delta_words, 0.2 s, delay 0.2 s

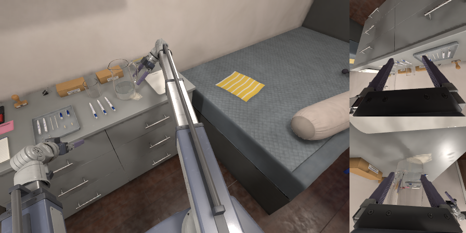R -225 629 865, -65 71 -28, 39 0 -92, 74. L -438 629 417, -8 71 70, -99 0 -11, 80. Camera 715, 0 74 67, 100 0 0

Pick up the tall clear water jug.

R right 12 near 12 tipaway 0 close 22 L right 0 tipaway 0
